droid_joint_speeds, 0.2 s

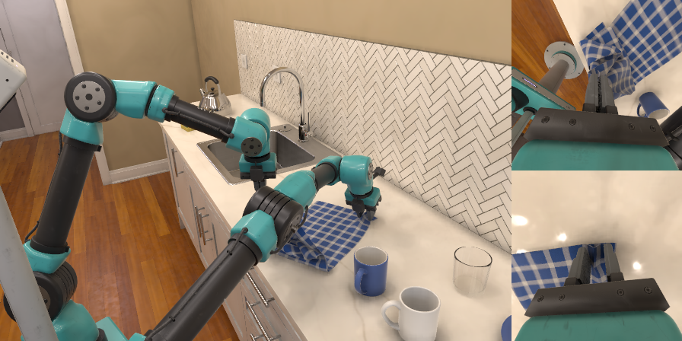R joints -16 73 36 -24 56 10, 905 -60 930, 35 8 -93, 22 -98 0, 25. L joints -30 30 99 -25 62 86, 584 57 1101, 7 6 -100, 67 -75 0, 2. Camera -71 -760 1639, 56 71 -42, 76 -65 -9

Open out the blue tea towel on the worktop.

[0.00, -0.02, 0.06, -0.04, -0.04, 0.02, 0.84, 0.00, 0.00, 0.00, 0.00, 0.00, 0.00, 1.00]
